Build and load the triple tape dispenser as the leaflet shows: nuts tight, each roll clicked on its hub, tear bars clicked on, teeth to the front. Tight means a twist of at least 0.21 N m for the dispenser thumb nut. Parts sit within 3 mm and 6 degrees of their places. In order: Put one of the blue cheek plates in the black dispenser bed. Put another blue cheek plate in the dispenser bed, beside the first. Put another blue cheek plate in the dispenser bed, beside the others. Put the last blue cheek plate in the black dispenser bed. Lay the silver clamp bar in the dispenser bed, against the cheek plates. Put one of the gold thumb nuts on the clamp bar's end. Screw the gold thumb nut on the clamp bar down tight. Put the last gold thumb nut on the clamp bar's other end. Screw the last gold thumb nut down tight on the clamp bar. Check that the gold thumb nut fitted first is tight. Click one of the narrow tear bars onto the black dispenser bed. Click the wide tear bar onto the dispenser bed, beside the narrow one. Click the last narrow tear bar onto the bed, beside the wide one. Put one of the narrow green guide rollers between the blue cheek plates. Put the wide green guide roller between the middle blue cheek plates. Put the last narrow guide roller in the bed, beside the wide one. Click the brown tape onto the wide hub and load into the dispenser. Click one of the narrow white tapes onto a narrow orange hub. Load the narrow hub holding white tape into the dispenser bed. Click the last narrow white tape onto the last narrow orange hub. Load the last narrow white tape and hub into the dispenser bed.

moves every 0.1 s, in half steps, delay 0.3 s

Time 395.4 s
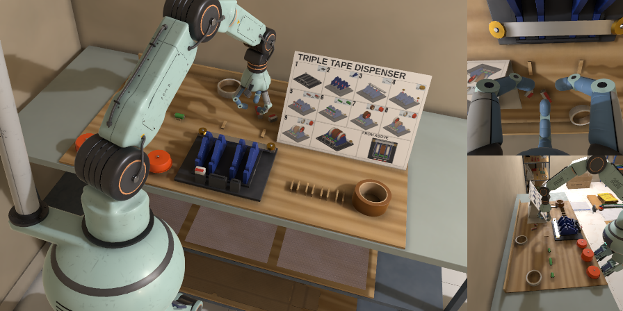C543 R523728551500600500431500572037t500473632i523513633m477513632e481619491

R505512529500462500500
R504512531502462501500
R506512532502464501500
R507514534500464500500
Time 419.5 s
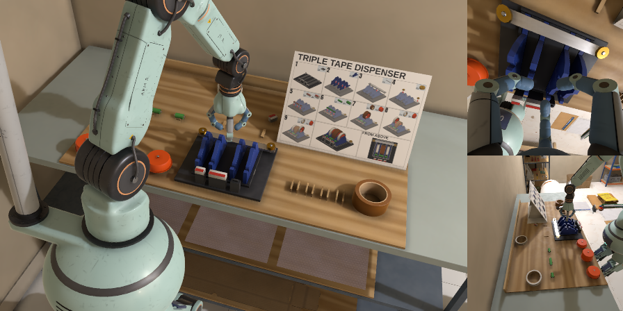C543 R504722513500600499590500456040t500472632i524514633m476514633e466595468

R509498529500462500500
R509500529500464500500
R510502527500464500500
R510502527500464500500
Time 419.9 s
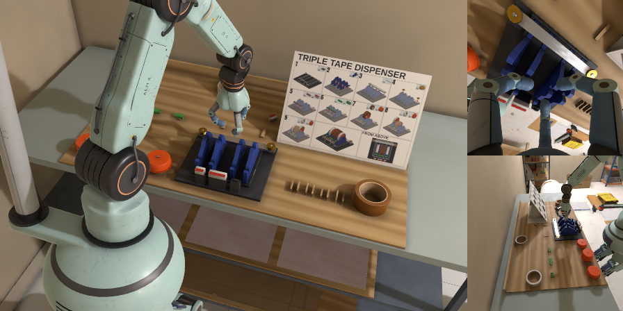C543 R506722518500600500599500483040t500472632i524514633m476514633e468597471

R510502527501464498500
R512504527500464500500
R512506527502464501500
R512508525502464501500
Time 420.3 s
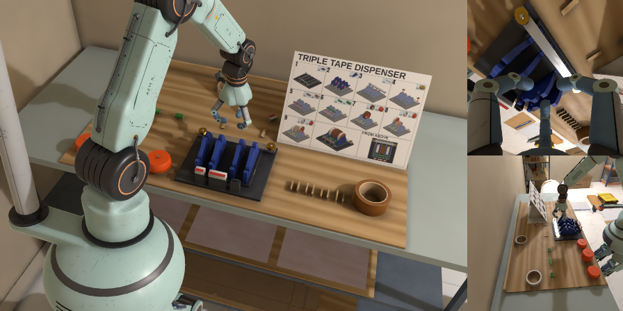C543 R508722525500600499599500511040t500472632i524514633m476514633e469599474

R512506525500464500500
R512506527500464500500
R512508527500464500500
R514508528501462498500
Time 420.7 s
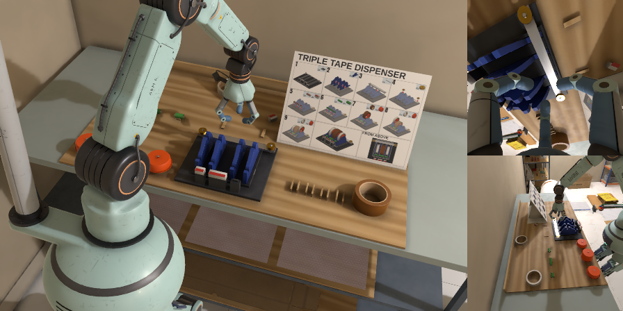C543 R510723530500600500592500538040t500472632i524514633m476514633e472602478

R514506528501462498500
R512506527500464500500
R512506527500464500500
R514506528502464501500
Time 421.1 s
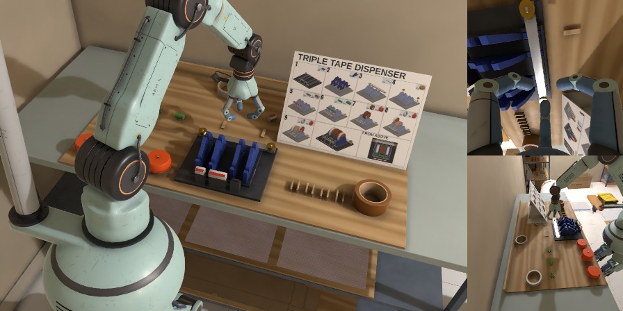C543 R513725537500600499578500563040t500472632i524514633m476514633e474606482

R514508526502464501500
R514508526500464500500
R514508526500464500500
R514508528500464500500
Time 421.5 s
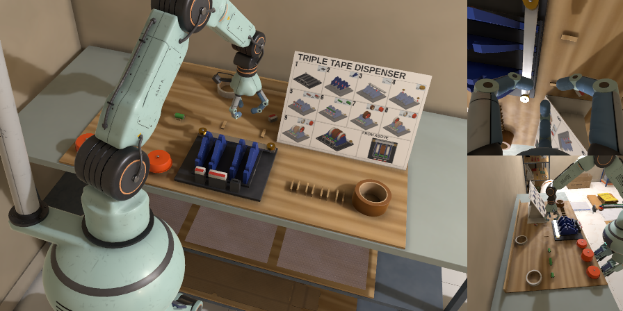C543 R516726543500600500557500582040t500472632i524514633m476514633e476610486

R516510529501462498500
R515510531501464498500
R515510531500464500500
R515514531499464497500
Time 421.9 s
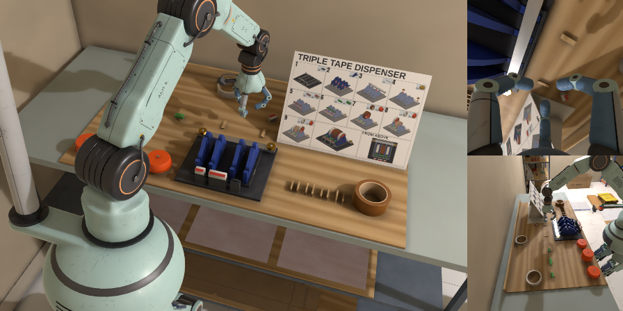C543 R519728548500600499533501595040t500472632i524514633m476514633e478616489

R517518529499464497500
R519520530497462497500
R523520531498464495500
R522520533499464496500
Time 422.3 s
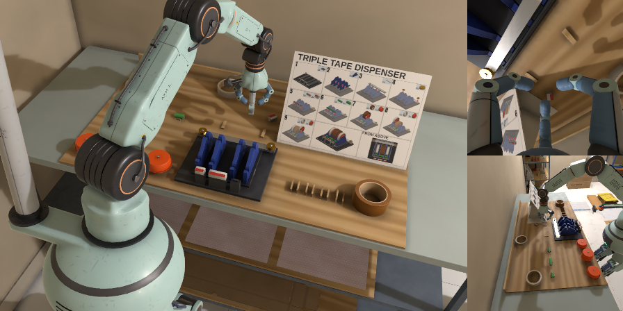C543 R522730555501600499505501600040t500472632i524514633m476514633e481622494

R522520533499464496500
R524522534498464495500
R526526534498464495500
R526530528498470495500
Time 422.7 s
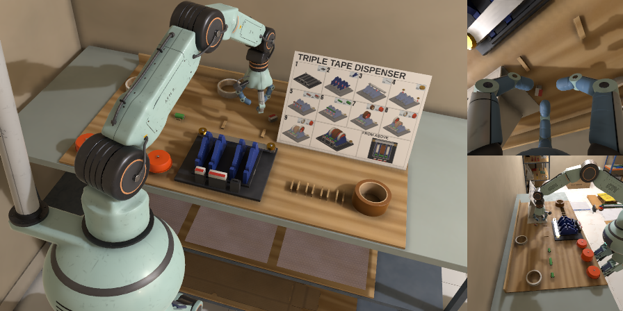C543 R527734562504600498477503597040t500472632i524514633m476514633e483631499

R523532519499478496500
R518532510501488498500
R513526505
R508516501
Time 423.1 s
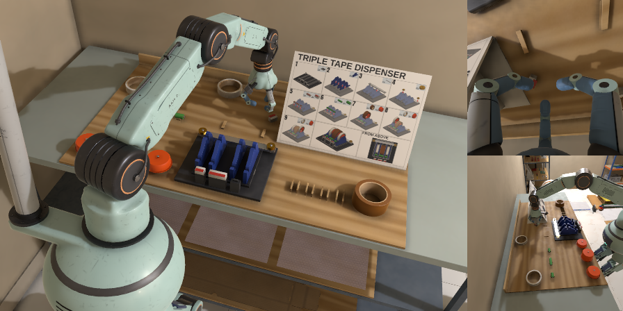C543 R532740568508600497453506588040t500472632i524514633m476514633e486642503

hold
R500502500
hold
R500500500
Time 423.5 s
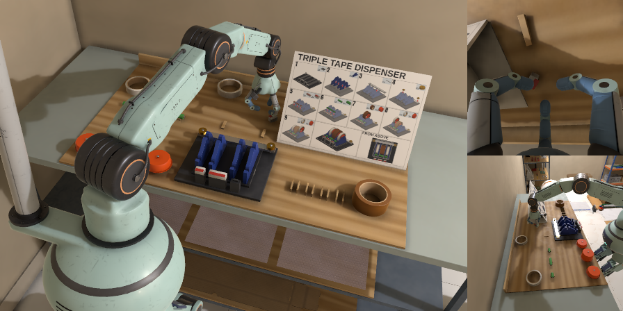C543 R536745570508600497448507585040t500472632i524514633m476514633e487648504

hold
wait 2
R503502499500498500500t500502500i498499499m502499499
R505504498t500505498i494496497m506496497
R507506498t500502499i497498499m503498499
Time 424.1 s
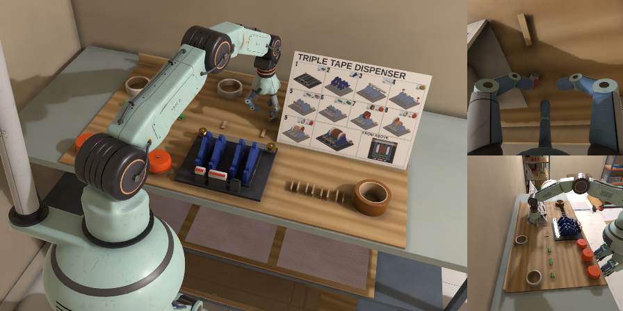C543 R536746570509600498448507585040t500472632i524514633m476514633e488648504

R506508500t500504498i494496497m506496497
R506508500t500499502i502501502m498501502
R507508498t500499502
R507506498
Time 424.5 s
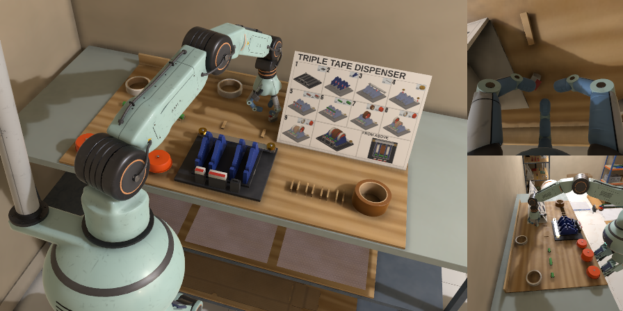C543 R537747570509600498448507585032t500475631i520512631m480512631e488649504

R507506498t500499500
R507508498
R507508498
R509506499
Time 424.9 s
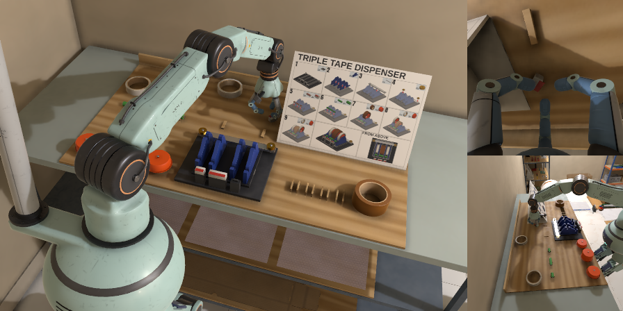C543 R538748569509600498448507585035t500474633i522512633m478512632e489651504

R509504499
R509504499
R505504498
R503508497
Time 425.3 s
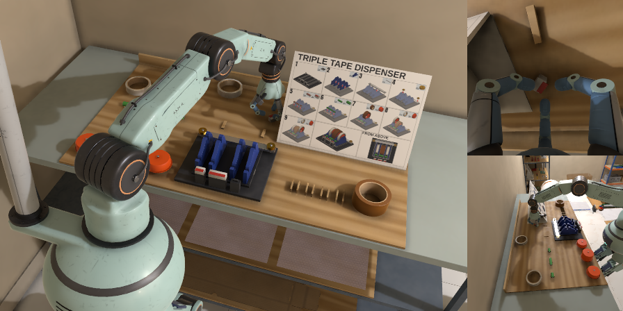C543 R540750569509600498448507585036t500474632i522513633m478513633e490653504

R503510499
R502510501
R500510500
R498508499
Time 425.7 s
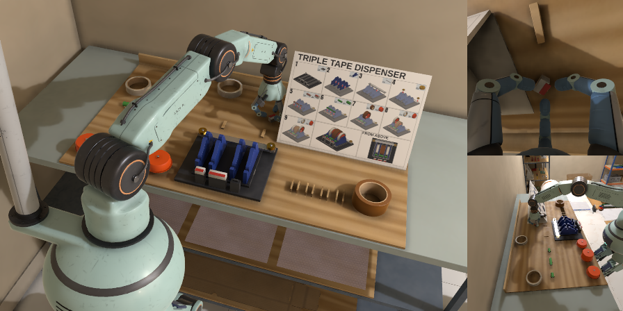C543 R541751568509600498448507585036t500474632i522513633m478513633e491654504

hold
hold
hold
R502502501
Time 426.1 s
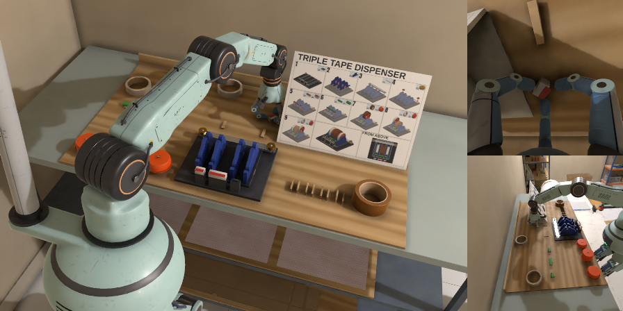C543 R541753568509600498448507585036t500474632i522513633m478513633e491655504

R502504501
R502506501
R502506501
R502504501
hold
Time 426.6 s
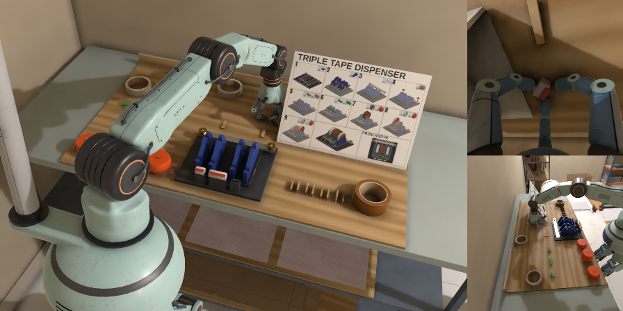C543 R541754569509600498448507585036t500474632i522513633m478513633e491656505

hold
Rt500506500i495498500m504498500
hold
Ri495497500m504498500
Rt500503500i496497500m504498500
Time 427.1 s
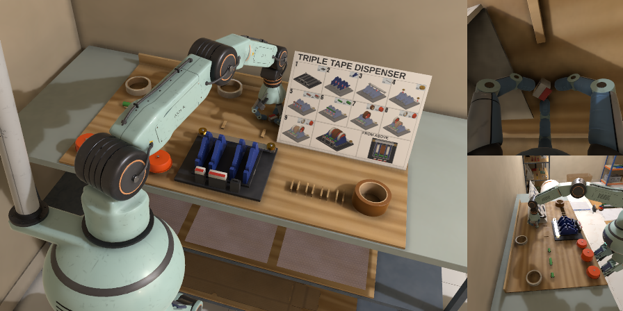C543 R542754569509600498448507585035t500474632i522513633m478513633e491657505

Rt500503500i496497500m504498500
Ri495497500m504497500
Rt500499499i498499499m501499499
R500502500t500501498i496497496m504498497
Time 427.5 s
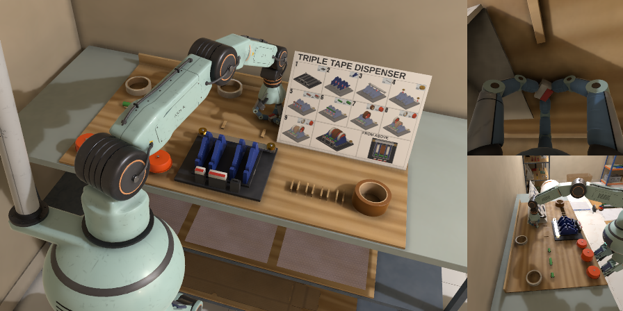C543 R541754569509600498448507585024t500480633i517510633m482510633e491657505

Rt500504497i493496494m506497495
hold
Ri496497498m504497498
Rt500503499i499498500m502497499
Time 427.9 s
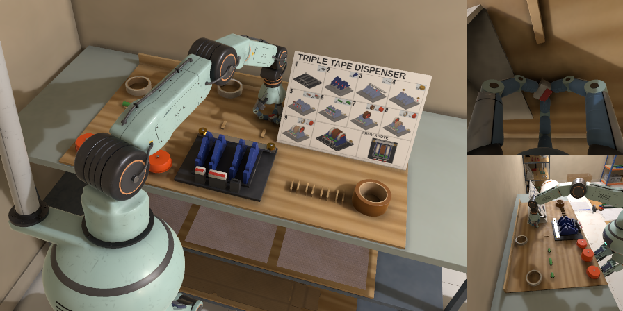C543 R541754569509600498448507585022t500480632i515509633m484509632e491657505

hold
Ri500497500
Rm502496498
R500498500
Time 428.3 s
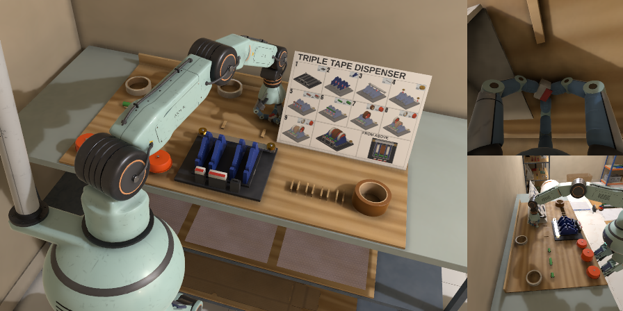C543 R541754569509600498448507585019t500480632i513509631m485510632e491657505

R494486500
R485474501
R466466505
R451464506499504502500
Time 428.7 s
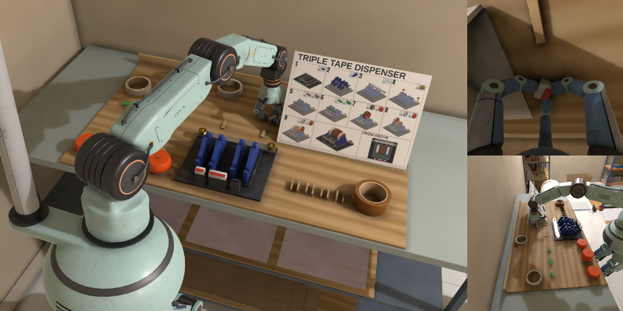C543 R541754569509600498448507585019t500480632i513508632m485509632e491657505

R451460496501516504500
R458458481502528505500
R464458475502534507500t500504498m501495498
R467458474504536508500i499497499m502495498
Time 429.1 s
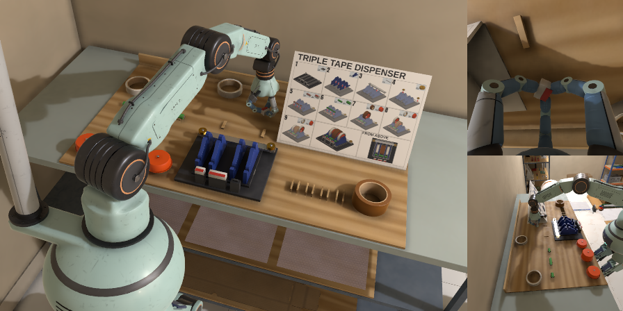C543 R533746570508600498450506586019t500480632i513508632m485509632e487649505

R469462472504536508500i500497499m501496498
R472466471502538507500t500505497m502496498
R478474471501538504500i499496498m503495497
R484480471499536502500
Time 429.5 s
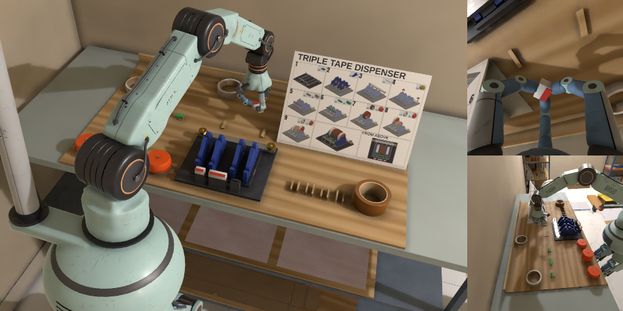C543 R525737564503600499474501596019t500480632i513508632m485509632e483635501

R487486470499536502500t500504498i500497499m502496498
R490488469499538502500t500503498
R490488469499538502500
R490490469500536500500t500505497
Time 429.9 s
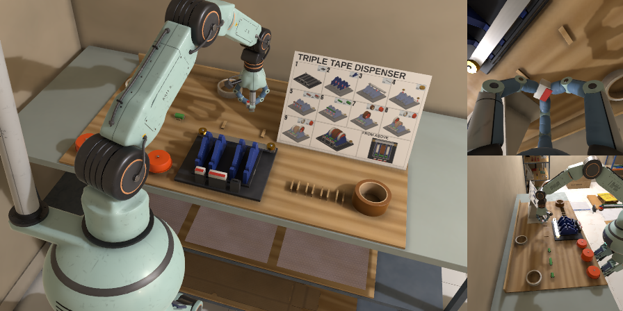C543 R521732558501600500502500600019t500480632i513508632m485509632e481625496

R491488470500536500500t500505498i501498500m501497499
R491488470498536499500
R489490471497536501500t500504498
R489490471499536502500
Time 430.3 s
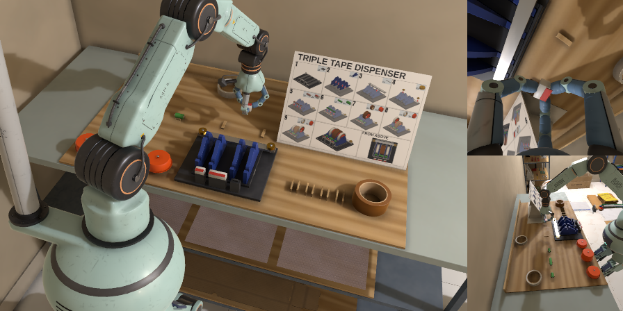C543 R518730551500600500530500595019t500480632i513508632m485508632e479618492

R491492471500536500500
R491490470500538500500
R490490469500538500500
R490492469498536499500t500505497i499497499m502496498
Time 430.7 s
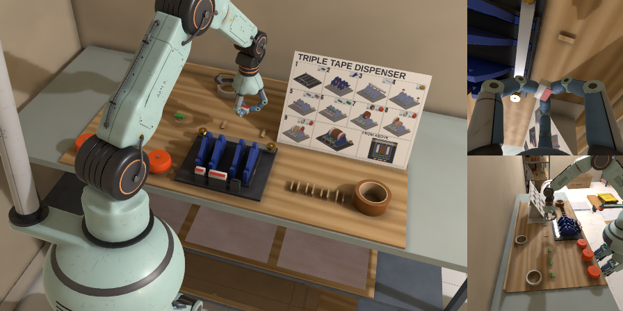C543 R516727545500600500555500583019t500480632i514508632m485509632e477613488

R491490470498536499500t500504498i500498500m501497499
R492490468499536502500
R490490469499536502500
R488490468500538500500i500497499
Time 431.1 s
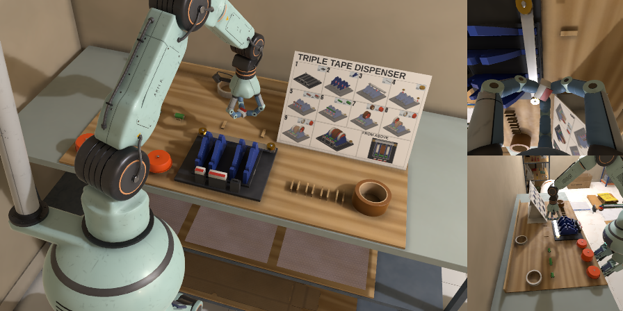C543 R514725538500600499576500564019t500480632i514508632m485509632e475608483

R489490471500538500500
R491490471498536499500
R493490470498536499500
R491492470500538500500
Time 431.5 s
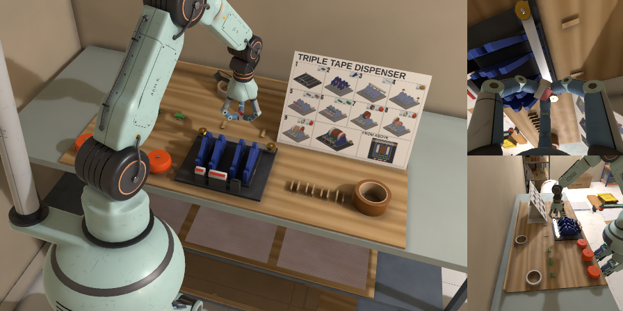C543 R512723531500600500592500540019t500480632i514508632m485509632e473604479

R491494470500536500500
R493496470500536500500
R495498471500536500500
R497500472500538500500
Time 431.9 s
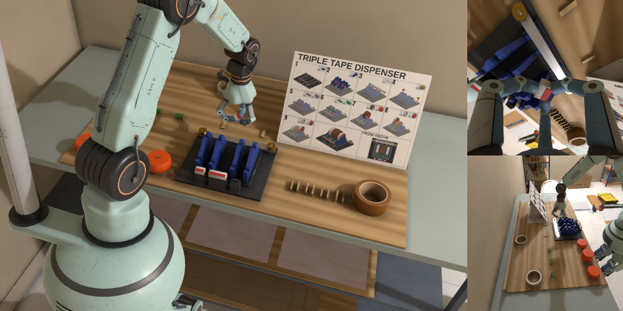C543 R511721525500600500599500513019t500480632i514508632m485509632e471600475

R500502470499538502500
R500502470497536501500
R499502472498536499500
R501502473501538498500
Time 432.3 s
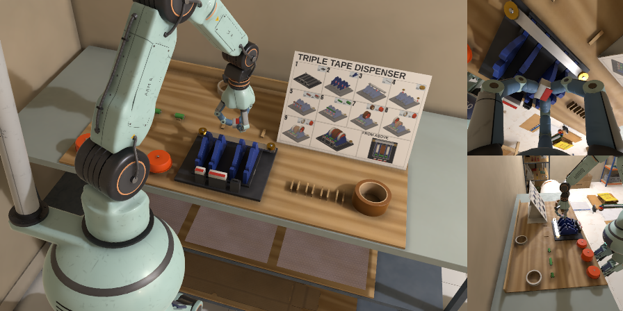C543 R510721518500600500599500485019t500480632i514508632m485509632e469597471

R499502472500538500500
R499502472500536500500
R499502472500536500500
R499500472500536500500
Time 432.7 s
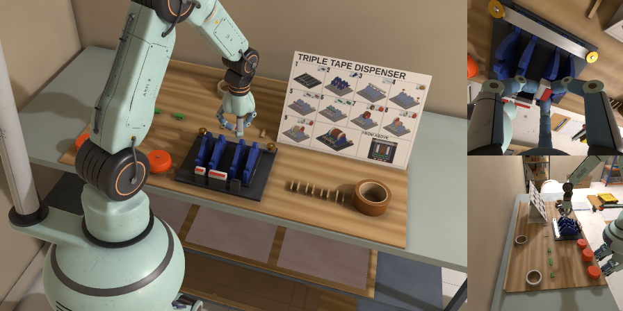C543 R510721512500600500590500457019t500480632i514508632m485509632e469595468

R497500472498536499500
R498500470498536499500
R500500470500536500500
R500502470500536500500
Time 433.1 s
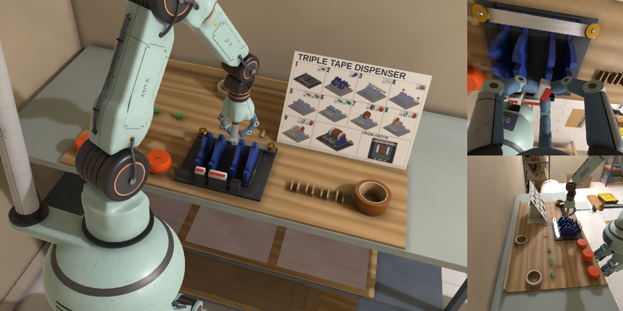C543 R510722505500600500575500434019t500480632i514508632m485509632e468594465

R499502472500538500500
R496502473500538500500
R499500472498536499500
R500500470498536499500t500505498i499497499m502496498
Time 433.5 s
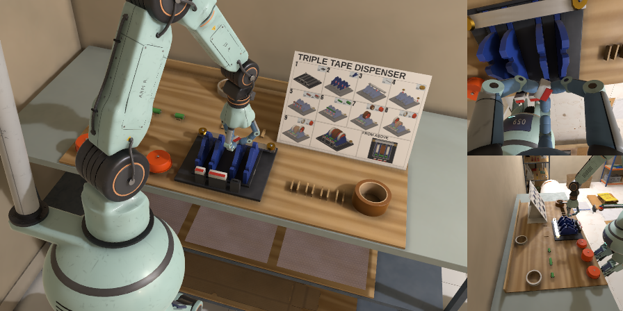C543 R509722498500600500554500416019t500480632i514508632m485509632e467592462

R500502470500536500500t500504498i500498499m501496498
R500504470500536500500i500497499
R499506472500538500500
R499512472502536501500
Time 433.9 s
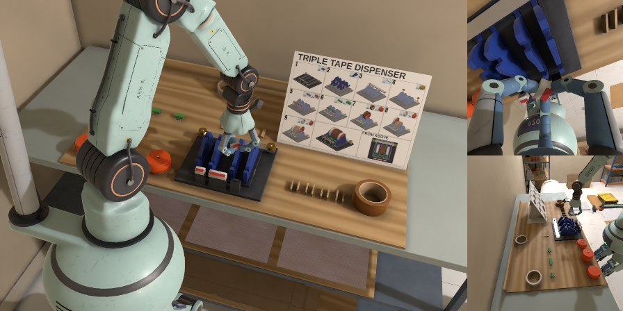C543 R509722492500600500528500404019t500480632i514508632m485509632e466591460

R500518475504536501500
R498522476504536501500m501497499
R496526475506536502500
R496530473506536502500
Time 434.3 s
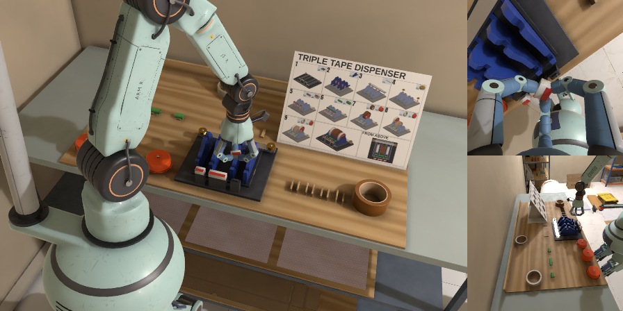C543 R509724486499600501500501400019t500480632i514508632m485509632e466590458

R499536478504530501500i500498499
R500540487504524501500
R499536496
R501530498500504500500
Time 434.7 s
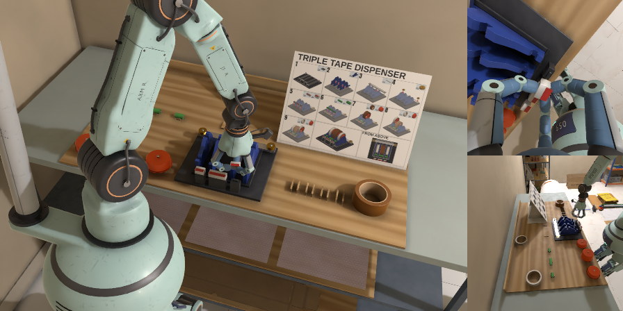C543 R508730480499600505473505404019t500480632i514507632m485509632e470591457

R500516500
R500504500
hold
hold
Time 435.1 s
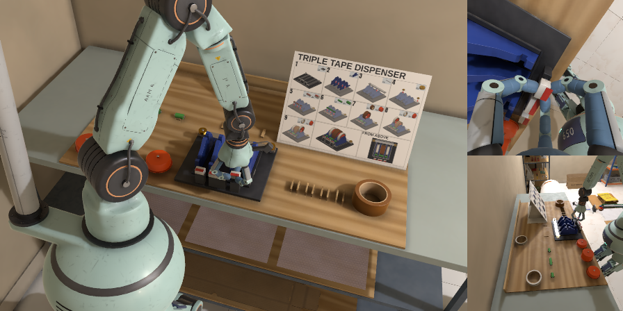C543 R508738479498600506465506407020t500480632i514508632m485509632e476595461

R500500500
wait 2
R500502500
R500506500501502503500
R498506499501502504500
R499504497499502504500
R501504498499502504500
R500502500
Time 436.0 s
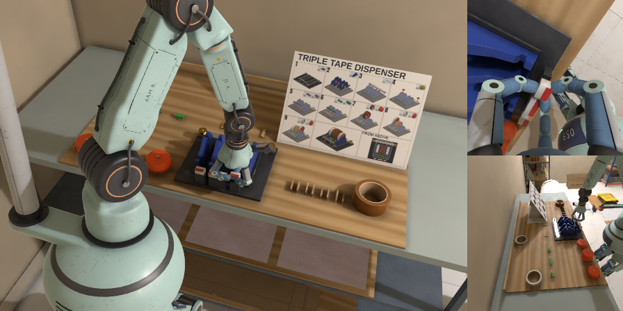C543 R508738479498600507465506407020t500480632i514508632m485509632e477596461

hold
hold
hold
R500504500
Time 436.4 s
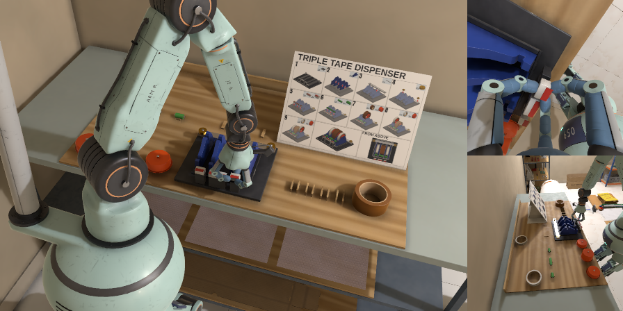C543 R508739479495600506463504407019t500480632i514508632m485509632e478597462

R500506500
R500506500
Rt500505498i499497499m501495499
Ri498497499m502495498
hold
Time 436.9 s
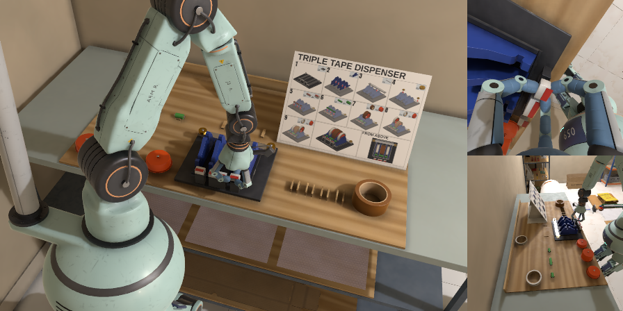C543 R508740479495600506463504407019t500481632i514508632m486509632e479597462

R499504502
hold
Ri498496499m502494498
hold
R500502500
